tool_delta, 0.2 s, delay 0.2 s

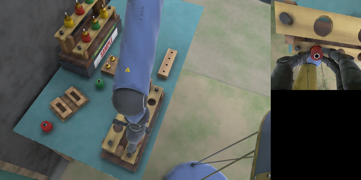R 18 804 240, 1 100 3, 29 -3 96, 29, tips 0 -26 175, 15 26 177, -15 25 177. Base. Camera 944, 2 86 50, 100 -2 0

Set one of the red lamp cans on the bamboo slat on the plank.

R501498512500500500485t500521492i500482494m500483495 B500500500
